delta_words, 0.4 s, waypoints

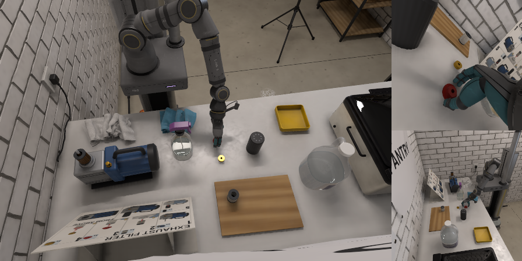R 81 905 489, 0 100 0, -13 0 -99, 42, tips 12 12 105, 18 66 106, 3 67 106. Base. Camera 923, -1 86 51, 100 2 0

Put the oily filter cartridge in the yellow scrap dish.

R left 15 up 74 near 19 cw 5 open 18t500490500i499511500m500510500 B500500500
